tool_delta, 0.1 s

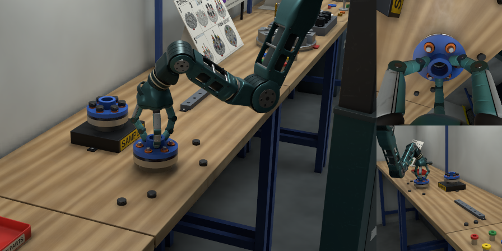R -81 679 1521, 0 100 0, 93 0 -36, 42, tips 0 -28 152, 26 15 152, -26 15 151. Base. Camera 760, 0 39 92, 100 -1 0

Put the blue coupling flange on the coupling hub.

R501500501500500500485t500517493i475487488m525489488 B500500500
